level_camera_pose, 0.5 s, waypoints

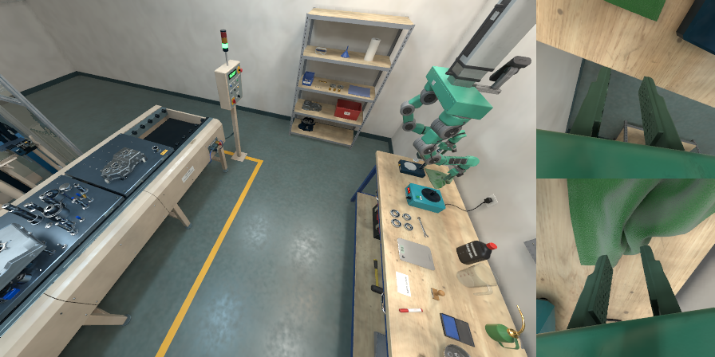R 1672 1225 1026, 0 100 0, 98 -1 22, 34. L 1689 1155 1275, 0 100 0, -98 0 18, 34. Base. Camera 1299, 2 78 63, 100 -3 0
R918806506500600500598499522034 L922789569500600500402500518034 B500500500

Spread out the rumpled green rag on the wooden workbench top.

R915806499500600500595500531034 L916801558500600500402500518034
